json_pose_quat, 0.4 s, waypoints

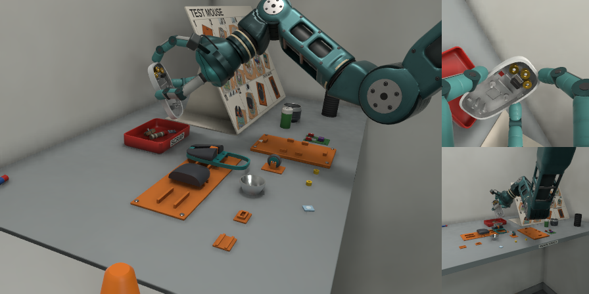R 486 -463 130, 71 -56 -43, -35 -81 48, 64, tips 0 -48 152, 36 21 153, -27 16 154. Base. Camera 633 317 307, -31 -87 -38, -95 30 8
{"arm": {"position": [0.486, -0.463, 0.130], "rotation": [0.308, 0.845, -0.046, 0.435], "gripper": 0.064, "thumb": [0.000, -0.048, 0.152], "index": [0.036, 0.021, 0.153], "middle": [-0.027, 0.016, 0.154]}, "base": [0.000, 0.000, 0.000]}

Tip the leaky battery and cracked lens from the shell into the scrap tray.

{"arm": {"position": [0.460, -0.440, 0.135], "rotation": [0.345, 0.843, 0.088, 0.404], "gripper": 0.049, "thumb": [0.000, -0.036, 0.151], "index": [0.027, 0.015, 0.151], "middle": [-0.017, 0.010, 0.151]}}
